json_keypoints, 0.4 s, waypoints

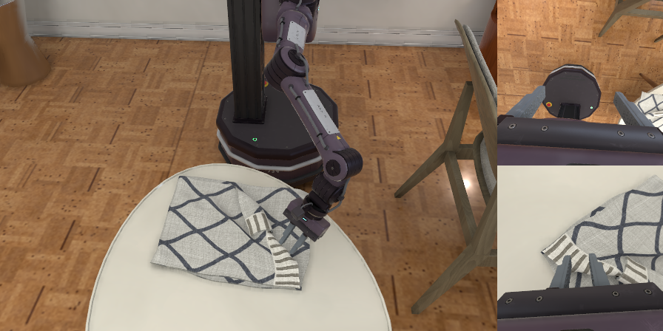R 81 -811 461, -44 -26 -86, -77 60 21, 27. L 372 -49 875, 0 0 -100, 0 -100 0, 110. Camera 87 -1522 1489, -10 69 -71, 99 11 -3
{"right": {"points": [134.1, -780.2, 564.1, 99.8, -825.7, 455.9, 63.2, -797.1, 465.9]}, "left": {"points": [371.9, -49.3, 995.3, 371.6, -113.9, 875.1, 371.5, 16.1, 875.5]}}

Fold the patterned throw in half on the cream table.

{"right": {"points": [56.0, -723.9, 582.9, 54.3, -756.3, 463.6, 4.9, -723.8, 470.4]}, "left": {"points": [372.1, -49.3, 995.2, 372.1, -113.9, 875.0, 372.0, 16.1, 875.4]}}
